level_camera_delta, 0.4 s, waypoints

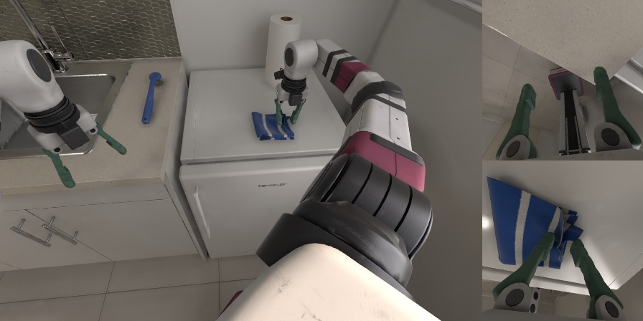R 150 463 556, 1 100 0, 99 -1 12, 30. L -311 360 286, 0 100 0, 64 0 77, 100. Camera 1340, 0 77 63, 100 0 0

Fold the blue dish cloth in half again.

R532499519501500494500 L500500500
